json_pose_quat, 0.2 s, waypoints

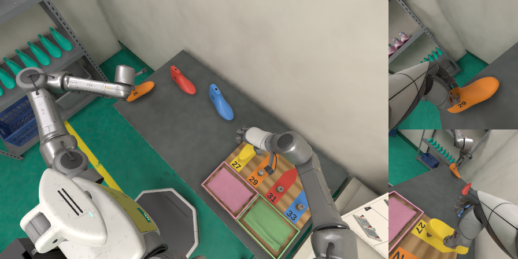R 582 -185 184, 6 1 -100, 7 100 1, 68, tips 12 9 134, 25 93 135, 7 93 135, -11 94 132. L 510 478 102, -1 0 -100, -18 -98 0, 17, tips 16 -35 134, 25 -67 135, 6 -69 134, -12 -67 131. Base. Camera 274 -237 978, 26 31 -91, 65 -76 -7
{"right": {"position": [0.582, -0.185, 0.184], "rotation": [0.029, 0.034, 0.999, 0.006], "gripper": 0.068, "thumb": [0.012, 0.009, 0.134], "index": [0.025, 0.093, 0.135], "middle": [0.007, 0.093, 0.135], "ring": [-0.011, 0.094, 0.132]}, "left": {"position": [0.510, 0.478, 0.102], "rotation": [0.001, 0.996, -0.091, -0.003], "gripper": 0.017, "thumb": [0.016, -0.035, 0.134], "index": [0.025, -0.067, 0.135], "middle": [0.006, -0.069, 0.134], "ring": [-0.012, -0.067, 0.131]}, "base": [0.000, 0.000, 0.000]}

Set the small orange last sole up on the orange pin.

{"right": {"position": [0.581, -0.186, 0.196], "rotation": [0.045, 0.026, 0.998, 0.019], "gripper": 0.069, "thumb": [0.012, 0.008, 0.134], "middle": [0.007, 0.094, 0.135]}, "left": {"position": [0.513, 0.469, 0.122], "gripper": 0.002, "thumb": [0.019, -0.070, 0.118], "index": [0.022, -0.047, 0.126], "middle": [0.006, -0.060, 0.131], "ring": [-0.011, -0.062, 0.130]}}
